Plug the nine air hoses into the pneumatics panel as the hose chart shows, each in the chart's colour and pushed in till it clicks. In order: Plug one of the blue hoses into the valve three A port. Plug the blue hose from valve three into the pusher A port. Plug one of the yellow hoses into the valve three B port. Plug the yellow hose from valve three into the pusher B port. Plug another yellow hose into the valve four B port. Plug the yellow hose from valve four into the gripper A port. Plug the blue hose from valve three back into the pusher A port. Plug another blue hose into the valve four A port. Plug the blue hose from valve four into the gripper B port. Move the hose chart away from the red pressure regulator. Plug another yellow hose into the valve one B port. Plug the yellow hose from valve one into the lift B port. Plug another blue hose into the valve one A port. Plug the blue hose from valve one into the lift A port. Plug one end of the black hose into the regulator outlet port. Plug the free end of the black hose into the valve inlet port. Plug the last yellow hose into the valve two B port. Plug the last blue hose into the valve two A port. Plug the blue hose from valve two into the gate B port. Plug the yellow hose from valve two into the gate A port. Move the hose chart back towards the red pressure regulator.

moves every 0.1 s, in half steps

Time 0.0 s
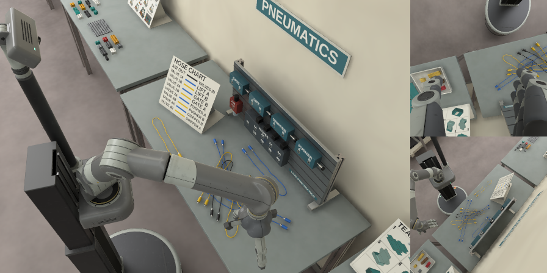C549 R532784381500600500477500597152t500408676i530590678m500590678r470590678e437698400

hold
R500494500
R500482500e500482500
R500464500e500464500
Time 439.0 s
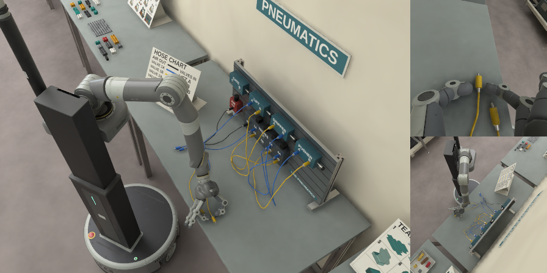C549 R500874446521570432410487458023t500476657i530624657m500522660r470622659e463730504

hold
Rt500502501m500496500r500503497
Rt500503501m500495500
Rt500503501m500495500
Rt500504500m500495500r500503497
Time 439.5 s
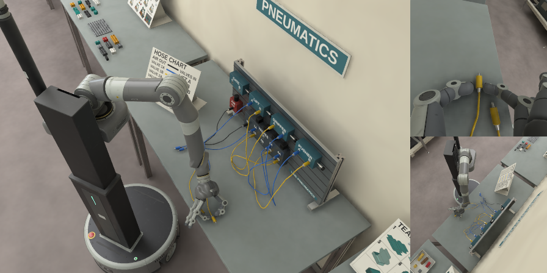C549 R500874446522570432410487458017t500478657i530624657m500518660r470621660e463730504

Rm500495500
Rt500503500m500495500
Rt500503501m500495500
Rt500503501m500495500
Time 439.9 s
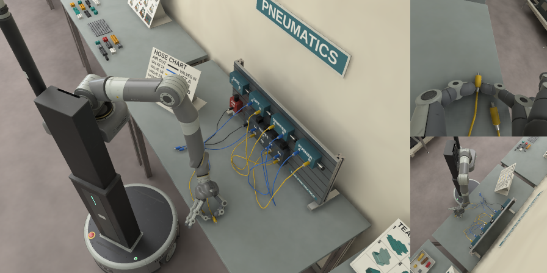C549 R500874446521570432410487458008t500481657i530624657m500513660r470621661e463730504

Rt500504501m500499500
Rt500501499i500498502m500495497r500503497
Rt500503498i500496503m500493496r500502498
R498494499i500495504r500501499
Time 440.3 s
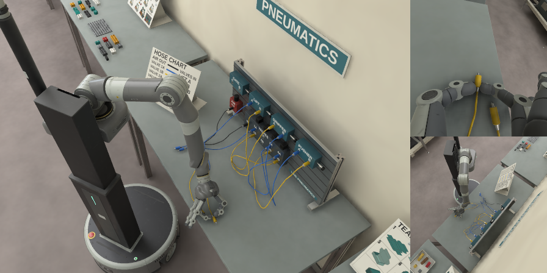C549 R500874446521570432410487458007t500482658i530622659m500512660r470619662e463730504

R498482500i500495504m500492496r500501499
R500462500t500504498i500496503m500492496r500501499
R498450500t500505498i500495504m500491496r500500499e484454500
R500452500t500505497i500494504m500491495r500499500
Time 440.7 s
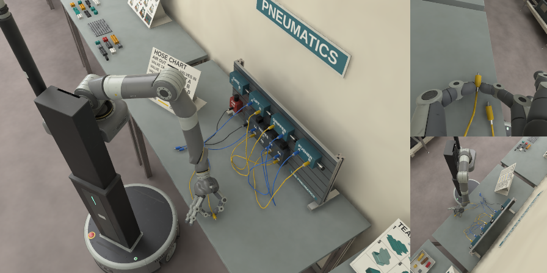C549 R500865446521570432410487458006t500482658i530616663m500512661r470616665e461723504

R500464498t500506497i500494504m500490495r500499500
R502482500t500507497i500494504m500489494r500501499
Rt500507496i500495504m500488493r500502498
Rt500508496i500495503m500487493r500503498
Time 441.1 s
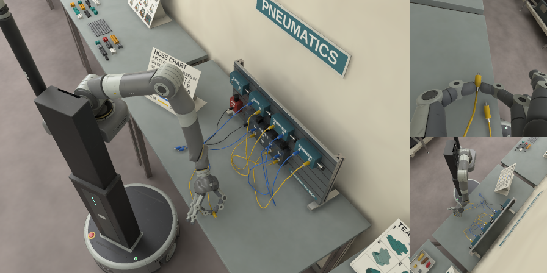C549 R500862446521570432410486458006t500482658i530610667m500512661r470611668e460719505

Ri500494504m500486492r500502498
R500498502t500509495i500493504r500502498
R506494509500494500500
R513488520499484502500t500510495i500495503m500484491r500494503
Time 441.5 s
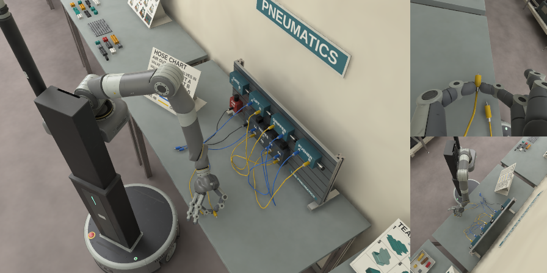C549 R501861447523570432412486455006t500482658i530603672m500512661r470611667e460718505

R527476537497470505500t500510494i500495503m500484490r500492505
R539466552496456507500m500483490r500492505
R545462567492446508500t500511494m500482489r500492504e484464510
R547462577490440509500t500511493i500501500r500496502e483466508
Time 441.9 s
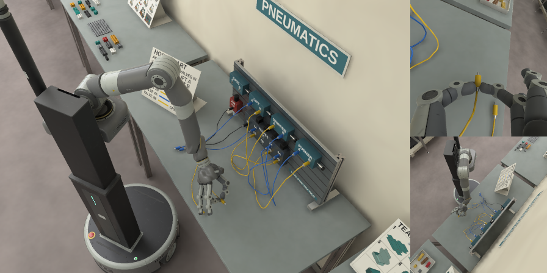C549 R510854460542569441434478428006t500482658i530599675m500512661r470601673e457712508

R543468584488438509500t500512493i500503498m500481488e486470510
R538476592485436508500i500504498m500480487r500502499e492480510
R531484595482436504500t500513492i500504497r500503498e496490511
R527488596482438502500i500504498m500479486r500504498e500496508
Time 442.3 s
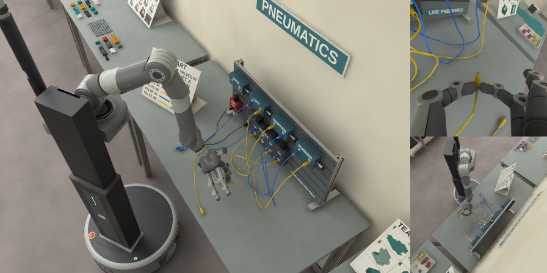C549 R519849481563565458476465410006t500482658i530603672m500512661r470602672e455707511

R526492599482438500500t500514492m500478486
R528494600481438496500t500514491m500478485
R533500597485446495500
R540506591486458493500t500515490i500499500m500477484r500499500
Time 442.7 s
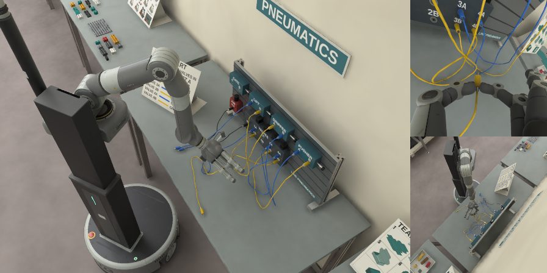C549 R526847503578560480514452413006t500482658i530605671m500511661r470605671e457708515

R545510586488468493500
R544514580490474494500t500516490i500498501m500475483r500499501
R546514571492480494500
R544516566494484493500t500517489i500498501m500474482r500498501
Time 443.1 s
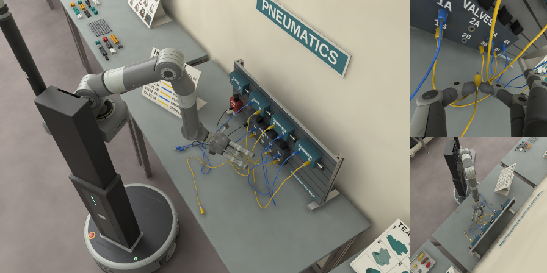C549 R536851521583555490527445421006t500482658i530603672m500511661r470604672e462714523

R546514555497488495500i500498501m500474481r500497501
R546514545498494499500t500518488i500497501m500473480r500497501
R544512537t500519488i500498501m500471479r500498501
R542512531500498500500
